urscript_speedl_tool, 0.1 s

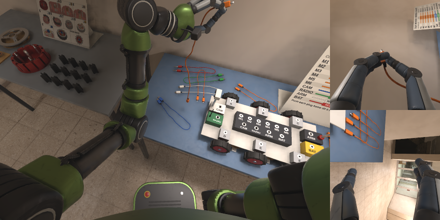R 683 656 13, 93 37 5, 37 -93 2, 126, tips 0 -75 146, 12 74 147, -12 74 147. L 150 242 459, 91 -12 41, 15 99 -5, 0, tips 0 10 144, 12 1 143, -12 -13 146. Base. Head -1 60. Camera 1647, 0 87 50, 100 0 0

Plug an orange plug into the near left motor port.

speedl(in_tool([0.000, 0.000, 0.000, 0.00, 0.00, 0.00]), a=5) # right
rq_move(0) # right
set_thumb([0.000, 0.000, 0.000]) # right
set_index([0.000, 0.000, 0.000]) # right
set_middle([0.000, 0.000, 0.000]) # right
speedl(in_tool([0.008, -0.060, 0.011, 0.08, -0.07, 0.00]), a=5) # left
rq_move(255) # left
set_thumb([0.000, 0.000, 0.000]) # left
set_index([0.000, 0.000, 0.000]) # left
set_middle([0.000, 0.000, 0.000]) # left
set_base([0.000, 0.000, 0.00])
set_head([0.00, 0.00])
